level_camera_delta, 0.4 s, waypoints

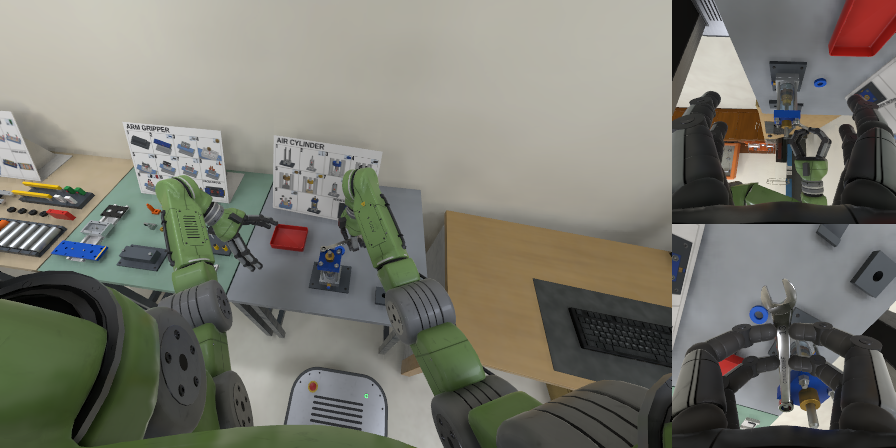R 55 679 423, -2 100 -1, 37 0 -93, 10, tips 18 -14 130, 18 12 130, -18 12 130, -18 -12 130. L -217 626 378, 64 76 -10, 15 0 99, 126, tips 18 74 147, 18 -74 147, -18 -74 147, -18 74 147. Base. Camera 827, 0 81 59, 100 0 0

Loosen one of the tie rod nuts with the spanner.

R500502499500500500490t500503497i500495498m500497499r500504498 B500500500
